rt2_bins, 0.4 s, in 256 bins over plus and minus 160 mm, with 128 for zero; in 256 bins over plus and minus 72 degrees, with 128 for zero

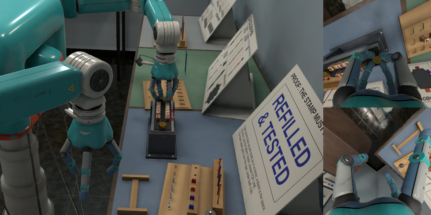R 343 -360 179, 0 0 -100, 100 8 0, 57, tips 0 -35 123, 96 0 109, 0 35 123, -95 0 110. L 452 121 106, 0 0 -100, -49 87 0, 18, tips 0 15 123, 16 0 123, 0 -16 124, -15 0 124. Base. Camera 516 -965 678, -5 87 -49, 100 9 5

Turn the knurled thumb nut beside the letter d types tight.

0 128 128 128 128 128 128 140 128 128 128 128 128 128 128 128 128 128 128 128 128 128 132 129 127 197 201 128 135 130 135 128 130 128 120 130 121 128 130 128 128 128
